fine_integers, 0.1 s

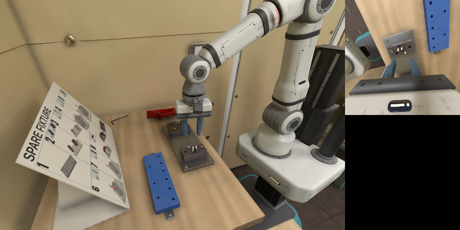R 456 -71 109, 0 0 -100, 94 -35 0, 37. Camera 722 318 473, -38 -76 -53, -89 46 -2
45605,-7092,10907,-25761,-17890,6,3710

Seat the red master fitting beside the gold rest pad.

44764,-13031,10784,-28030,-14121,47,7260
